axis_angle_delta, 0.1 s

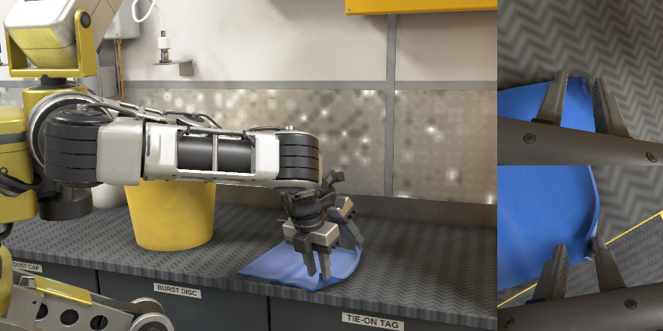R 528 -12 40, 24 10 -97, 44 -90 1, 27. L 694 113 40, 55 -10 -83, 19 -95 24, 27. Camera -24 -999 561, 36 90 -24, 92 -38 -4

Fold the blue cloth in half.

right position: 0.3 -0.4 1.9; rotation: -0.09 0.92 -0.39 0.1
left position: 0.0 -0.1 1.9; rotation: 0.00 0.03 1.00 0.2
